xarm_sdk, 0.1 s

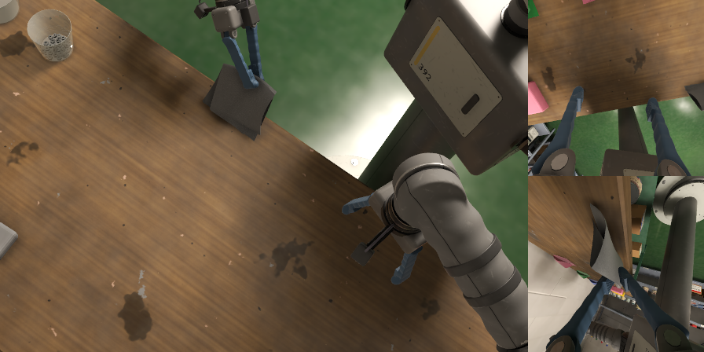R 341 -256 89, 9 76 -64, -83 -30 -48, 8. L 379 170 258, 0 0 -100, 3 -100 0, 124. Camera 775 247 1261, -27 -25 -93, -85 52 11
right.set_servo_cartesian([341.4, -256.2, 89.0, -143.4, 37.2, -45.9])
right.set_gripper_position(56)
left.set_servo_cartesian([379.4, 169.9, 257.9, 180.0, 0.0, 1.8])
left.set_gripper_position(850)

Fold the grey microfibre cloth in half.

right.set_servo_cartesian([356.9, -252.7, 118.8, -168.8, 42.7, -62.9])
right.set_gripper_position(59)
left.set_servo_cartesian([379.5, 169.8, 257.9, 179.9, 0.0, 1.8])
